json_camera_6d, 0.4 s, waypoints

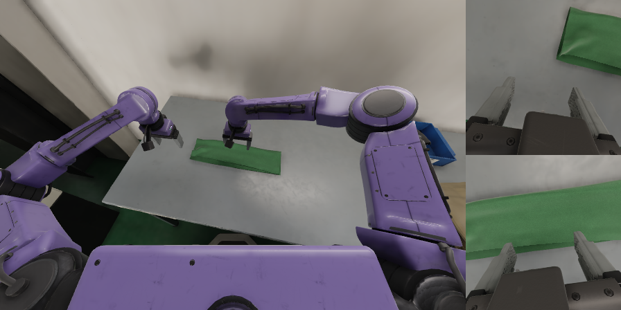R 19 -45 680, 1 49 87, 99 13 -9, 86. L -247 -49 604, 2 42 91, 99 12 -8, 80. Base. Head 0 57. Camera 1453, 0 -54 -84
{"right": {"position": [0.019, -0.045, 0.680], "rotation": [0.158, -0.864, 0.478, 0.987, 0.132, -0.088], "gripper": 0.086}, "left": {"position": [-0.247, -0.049, 0.604], "rotation": [0.141, -0.900, 0.413, 0.990, 0.120, -0.076], "gripper": 0.080}, "base": [0.000, 0.000, 0.000], "head": [0.000, 1.000]}

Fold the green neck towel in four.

{"right": {"position": [0.004, -0.018, 0.759], "rotation": [0.195, -0.824, 0.531, 0.981, 0.163, -0.106], "gripper": 0.086}, "left": {"position": [-0.247, -0.050, 0.605], "rotation": [0.140, -0.899, 0.415, 0.990, 0.119, -0.076], "gripper": 0.081}, "base": [0.000, 0.000, 0.000], "head": [0.001, 1.000]}
